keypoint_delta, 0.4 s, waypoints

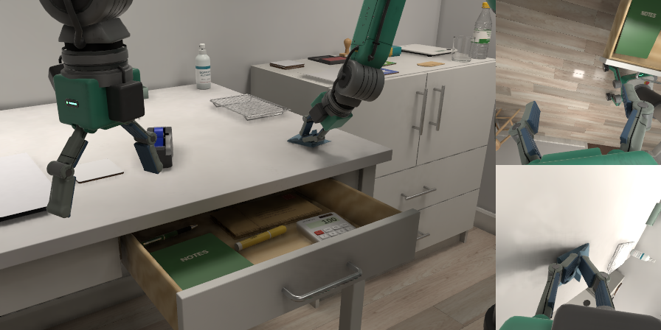R 138 379 1160, -41 71 57, -42 -70 58, 3. L -152 236 522, 0 100 0, 53 0 85, 116. Base. Camera 524, 0 37 93, 100 0 0

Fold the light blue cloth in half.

R505499495498495504502501498 L500500500 B500500500
